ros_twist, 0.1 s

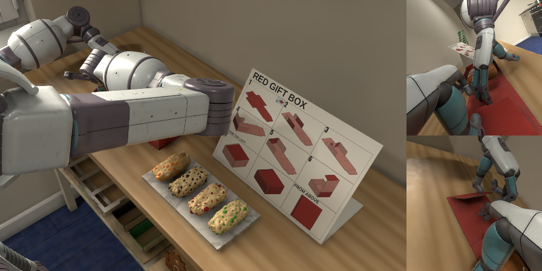R 534 184 22, -12 -7 -99, 85 50 -14, 119, tips 21 -35 139, 30 150 139, 6 150 141. L 639 267 54, 2 -37 -93, -5 93 -37, 30, tips 24 -24 134, 24 -93 136, 8 -54 93. Base. Camera -119 -759 938, 56 46 -68, 64 -77 0

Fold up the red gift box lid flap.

right_twist: {linear: {x: 0.000, y: 0.000, z: 0.000}, angular: {x: 0.00, y: 0.00, z: 0.00}}
right_gripper: {position: 0.119}
right_thumb: {thumb_x: 0.000, thumb_y: 0.000, thumb_z: 0.000}
right_index: {index_x: 0.000, index_y: 0.000, index_z: 0.000}
right_middle: {middle_x: 0.000, middle_y: 0.000, middle_z: 0.000}
left_twist: {linear: {x: 0.000, y: -0.045, z: -0.032}, angular: {x: 0.06, y: -0.02, z: 0.00}}
left_gripper: {position: 0.030}
left_thumb: {thumb_x: 0.000, thumb_y: 0.000, thumb_z: 0.000}
left_index: {index_x: 0.000, index_y: 0.000, index_z: 0.000}
left_middle: {middle_x: 0.000, middle_y: 0.000, middle_z: 0.000}
cmd_vel: {linear: {x: 0.000, y: 0.000}, angular: {z: 0.00}}
